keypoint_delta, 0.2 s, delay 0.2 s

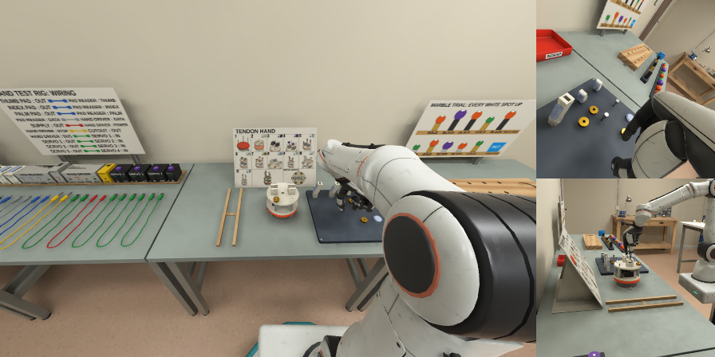R 322 542 499, 0 100 0, 99 0 13, 18, tips 21 39 176, 21 94 178, 9 62 105, -14 57 94, -30 56 85. Base. Camera 620, 0 62 78, 100 0 0

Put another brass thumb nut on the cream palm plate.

R574524492496500496503500509t500500500i500499500m500500499r500500500l500500499 B500500500
